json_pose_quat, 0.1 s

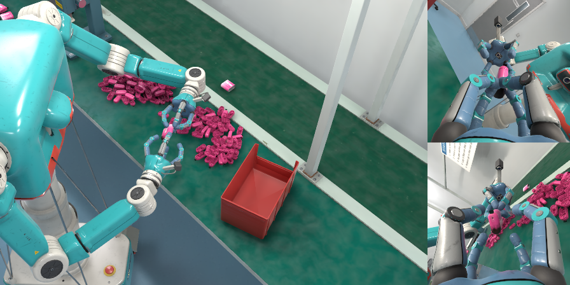R 415 57 157, 26 97 3, -15 8 -99, 58, tips 0 -35 123, 36 0 123, 0 36 123, -35 0 123. L 431 119 159, -26 -96 -2, 16 -7 98, 6, tips 0 6 116, 3 0 116, 0 -13 121, -22 0 122. Camera 539 -938 1376, 1 64 -77, 100 2 3
{"right": {"position": [0.415, 0.057, 0.157], "rotation": [0.718, -0.679, 0.148, -0.034], "gripper": 0.058, "thumb": [0.000, -0.035, 0.123], "index": [0.036, 0.000, 0.123], "middle": [0.000, 0.036, 0.123], "ring": [-0.035, 0.000, 0.123]}, "left": {"position": [0.431, 0.119, 0.159], "rotation": [0.682, 0.715, -0.034, -0.152], "gripper": 0.006, "thumb": [0.000, 0.006, 0.116], "index": [0.003, 0.000, 0.116], "middle": [0.000, -0.013, 0.121], "ring": [-0.022, 0.000, 0.122]}}

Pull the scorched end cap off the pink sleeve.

{"right": {"position": [0.414, 0.058, 0.158], "rotation": [0.708, -0.693, 0.132, -0.034], "gripper": 0.047, "thumb": [0.000, -0.027, 0.121], "index": [0.025, 0.000, 0.120], "middle": [0.000, 0.025, 0.120], "ring": [-0.024, 0.000, 0.120]}, "left": {"gripper": 0.000, "thumb": [0.000, 0.000, 0.112], "index": [-0.007, -0.001, 0.108], "middle": [-0.011, 0.001, 0.113], "ring": [0.013, 0.009, 0.095]}}
